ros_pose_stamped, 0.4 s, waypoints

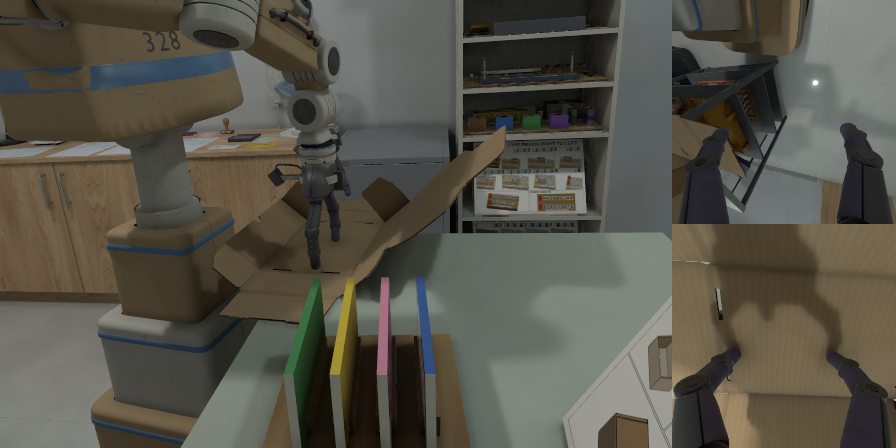R 337 -27 817, 0 0 -100, -8 100 0, 100, tips 0 -59 146, 0 58 146. L 214 376 797, 31 -29 -91, -6 95 -32, 126, tips 0 75 146, 0 -74 147. Base. Camera 683 -842 1169, -35 88 -33, 94 34 -7
right_pose: {position: {x: 0.3373, y: -0.0273, z: 0.8174}, orientation: {x: -0.038, y: 0.999, z: 0.002, w: 0.001}}
right_gripper: {position: 0.1003}
right_thumb: {thumb_x: 0.0000, thumb_y: -0.0586, thumb_z: 0.1460}
right_index: {index_x: 0.0000, index_y: 0.0583, index_z: 0.1465}
left_pose: {position: {x: 0.2137, y: 0.3763, z: 0.7969}, orientation: {x: -0.055, y: 0.975, z: -0.156, w: 0.150}}
left_gripper: {position: 0.1261}
left_thumb: {thumb_x: 0.0000, thumb_y: 0.0746, thumb_z: 0.1463}
left_index: {index_x: 0.0000, index_y: -0.0737, index_z: 0.1467}
base: {forward: 0.0000, left: 0.0000, turn_left: 0.000}

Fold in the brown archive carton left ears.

right_pose: {position: {x: 0.3363, y: -0.0287, z: 0.8071}, orientation: {x: -0.037, y: 0.999, z: -0.003, w: 0.001}}
right_gripper: {position: 0.1073}
right_thumb: {thumb_x: 0.0000, thumb_y: -0.0600, thumb_z: 0.1467}
right_index: {index_x: 0.0000, index_y: 0.0642, index_z: 0.1467}
left_pose: {position: {x: 0.2250, y: 0.3573, z: 0.7547}, orientation: {x: -0.054, y: 0.974, z: -0.156, w: 0.156}}
left_thumb: {thumb_x: 0.0000, thumb_y: 0.0743, thumb_z: 0.1462}
left_index: {index_x: 0.0000, index_y: -0.0734, index_z: 0.1464}
base: {forward: -0.0002, left: 0.0000, turn_left: 0.000}
